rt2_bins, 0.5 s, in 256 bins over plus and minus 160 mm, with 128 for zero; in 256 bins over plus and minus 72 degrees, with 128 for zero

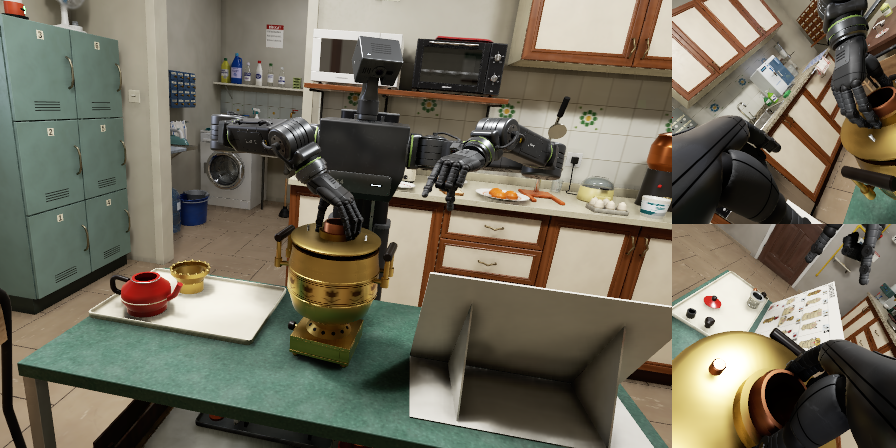R 563 -2 279, -6 3 -100, 18 98 2, 63, tips 12 2 106, 17 78 106, 3 78 106, -11 73 102, -23 75 91. L 563 191 364, 28 -24 -93, -71 60 -37, 60, tips 12 10 103, 12 -88 104, 5 -37 62, -8 -34 55, -18 -33 50. Base. Camera 1371 96 532, -95 -12 -29, -15 99 8

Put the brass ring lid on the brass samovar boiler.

0 127 128 121 128 128 128 101 128 128 128 128 128 128 128 128 128 128 128 128 128 128 128 128 128 128 128 128 128 64 128 128 128 128 128 128 128 128 128 128 128 128 128 128 128 128 128 128
